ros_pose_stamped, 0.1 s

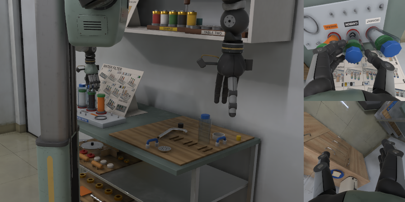R 467 -300 363, 0 0 -100, 0 100 0, 126, tips 0 -75 145, 23 74 147, 0 74 147, -23 74 147. L -158 801 170, 1 4 -100, -60 80 3, 55, tips 0 35 145, 23 -29 146, 0 -38 147, -23 -31 147. Base. Camera 288 -1331 614, -4 97 -23, 100 4 2
right_pose: {position: {x: 0.4667, y: -0.3005, z: 0.3631}, orientation: {x: 0.000, y: -1.000, z: 0.001, w: 0.001}}
right_gripper: {position: 0.1261}
right_thumb: {thumb_x: 0.0000, thumb_y: -0.0753, thumb_z: 0.1451}
right_index: {index_x: 0.0230, index_y: 0.0737, index_z: 0.1467}
right_middle: {middle_x: 0.0000, middle_y: 0.0737, middle_z: 0.1467}
right_ring: {ring_x: -0.0230, ring_y: 0.0737, ring_z: 0.1467}
left_pose: {position: {x: -0.1575, y: 0.8010, z: 0.1697}, orientation: {x: -0.318, y: 0.948, z: 0.020, w: 0.010}}
left_gripper: {position: 0.0553}
left_thumb: {thumb_x: 0.0000, thumb_y: 0.0351, thumb_z: 0.1448}
left_index: {index_x: 0.0230, index_y: -0.0288, index_z: 0.1462}
left_middle: {middle_x: 0.0000, middle_y: -0.0378, middle_z: 0.1466}
left_ring: {ring_x: -0.0230, ring_y: -0.0311, ring_z: 0.1466}
base: {forward: 0.0000, left: 0.0000, turn_left: 0.000}

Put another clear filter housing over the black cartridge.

right_pose: {position: {x: 0.4671, y: -0.3003, z: 0.3629}, orientation: {x: 0.000, y: -1.000, z: 0.001, w: 0.002}}
right_index: {index_x: 0.0230, index_y: 0.0736, index_z: 0.1468}
right_middle: {middle_x: 0.0000, middle_y: 0.0736, middle_z: 0.1468}
right_ring: {ring_x: -0.0230, ring_y: 0.0736, ring_z: 0.1468}
left_pose: {position: {x: -0.1560, y: 0.8024, z: 0.1698}, orientation: {x: -0.084, y: 0.996, z: 0.016, w: 0.015}}
left_gripper: {position: 0.0400}
left_thumb: {thumb_x: 0.0000, thumb_y: 0.0292, thumb_z: 0.1438}
left_index: {index_x: 0.0230, index_y: -0.0271, index_z: 0.1459}
left_middle: {middle_x: 0.0000, middle_y: -0.0355, middle_z: 0.1465}
left_ring: {ring_x: -0.0230, ring_y: -0.0291, ring_z: 0.1464}
base: {forward: -0.0001, left: 0.0000, turn_left: 0.000}
